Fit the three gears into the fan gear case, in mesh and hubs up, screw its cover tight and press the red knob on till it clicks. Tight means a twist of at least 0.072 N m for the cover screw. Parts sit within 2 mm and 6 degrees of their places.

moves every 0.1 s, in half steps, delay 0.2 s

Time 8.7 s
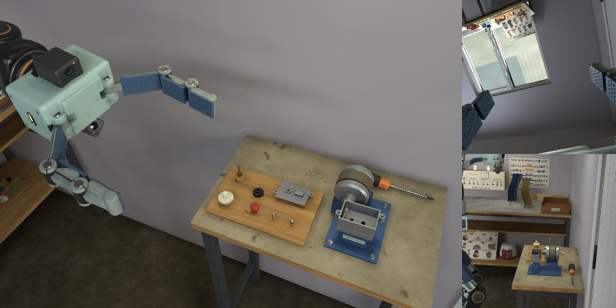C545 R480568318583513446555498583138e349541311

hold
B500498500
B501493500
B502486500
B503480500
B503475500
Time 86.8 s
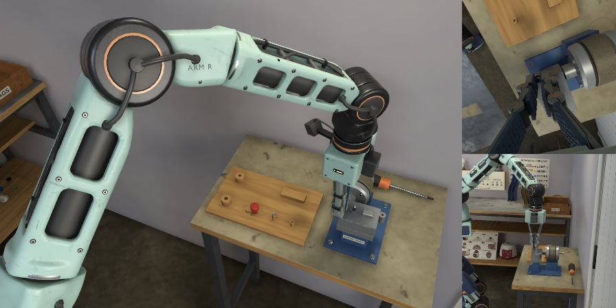C545 R541664370500600500564500577008e465557346

R499500499503618500500e483522531
R499500499501618501500
R499502499500618500500
R499502499500616500500e486528531
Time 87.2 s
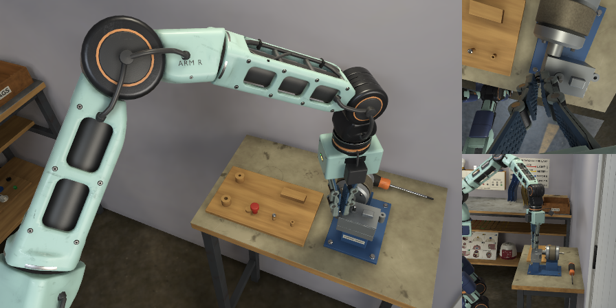C545 R541664370500600500600500497007e462561352

R499502499501618501500
R499502499500618500500
R499502499500620500500e487532530
R499502499501600499514
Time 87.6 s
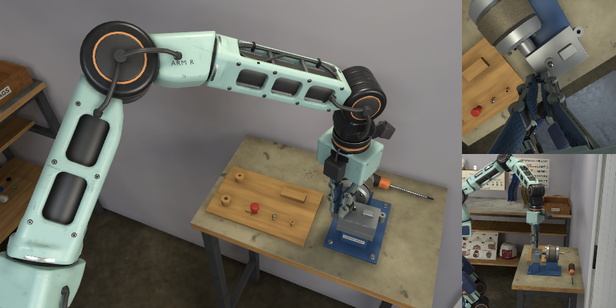C545 R541664371500600500560500420007e459567359

R499502499500518500505
R500502497499430501500e507486487
R501502499499388501500
R501502501497380500500
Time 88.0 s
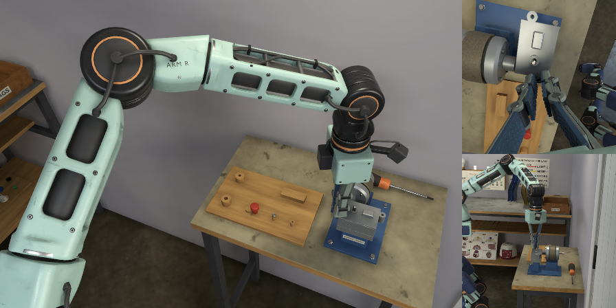C545 R541664371500600500506500400013e457571362

R501502501499382499500e511476475
R501500501500380500500
R500500500497382500500
R503500500497382500500e515478473
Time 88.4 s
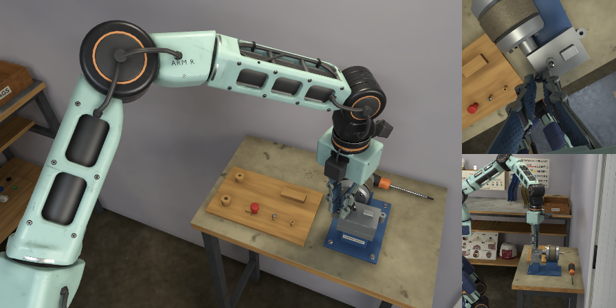C545 R541664370500600500580499440012e459565357

R501500501497382500500
R500500500499382501500
R500500500500380500500e515482470
R501500501500382500500
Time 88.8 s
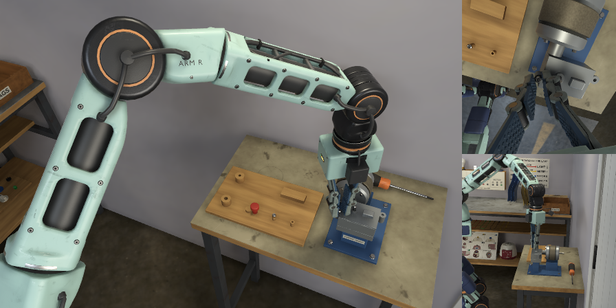C545 R541664370500600499597500525012e463560351

R500500500499382499500
R500500500499390499500
R500500500499432499500
hold
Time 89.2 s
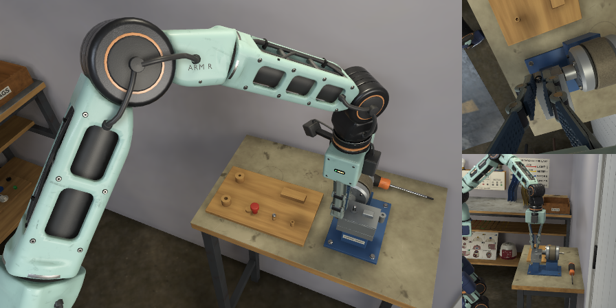C545 R541664370500600500540500592012e467556344

hold
hold
R500500500501550501488e490510518
R500500500501600501500
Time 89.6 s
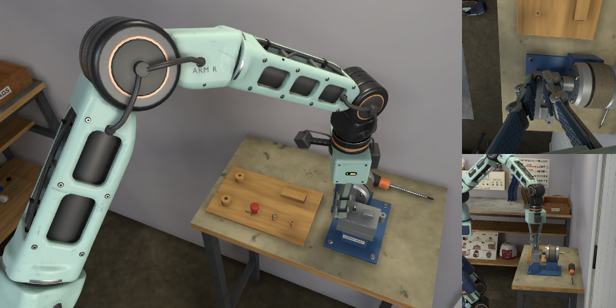C545 R541664370501600500511500599012e468555342

R499502501501616501500
R500500500503618500500
R500500500503618500500e482518533
R500502500500618500500
